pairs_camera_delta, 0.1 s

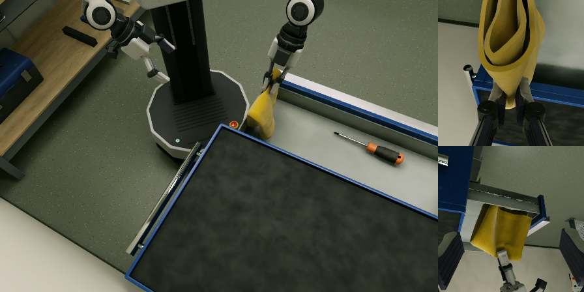R -133 -215 908, 63 41 66, 6 -88 48, 95. L 136 -159 903, -25 68 69, 88 45 -13, 9. Camera 1766, -5 -48 -88

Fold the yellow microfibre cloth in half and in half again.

R: position x=+0 y=+0 z=+0 | L: position x=+0 y=+0 z=+0 rotation rx=+0.1 ry=-0.1 rz=+0.1 grip=-4
